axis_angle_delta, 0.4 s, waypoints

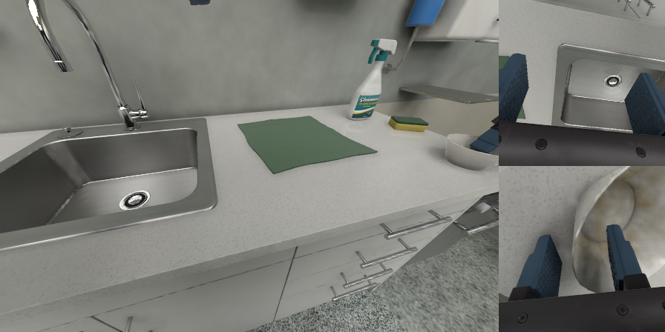R 553 -705 945, 11 40 -91, 24 88 42, 46. L 459 25 1188, 0 0 -100, 0 100 0, 94. Camera 353 -22 1158, 79 -21 -58, -25 -97 0

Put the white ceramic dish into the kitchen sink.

right position: 0.0 0.0 0.0; gripper: 3.8
left position: 0.0 0.0 0.0
